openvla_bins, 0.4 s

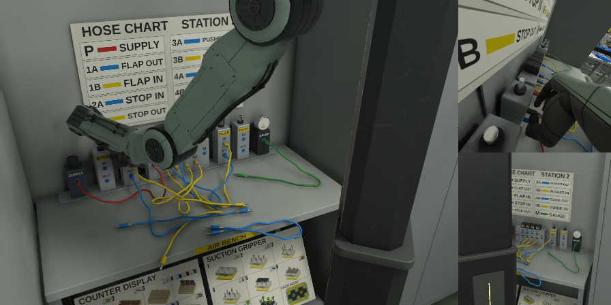R -321 44 1306, -11 72 68, 93 -17 33, 7, tips 22 38 129, 24 75 131, 8 52 88, -14 48 78. Base. Camera 733, 0 -89 -46

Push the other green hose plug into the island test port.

158 117 113 129 109 119 14 128 128 128 128 128 128 128 128 129 128 128 128 128 128 128
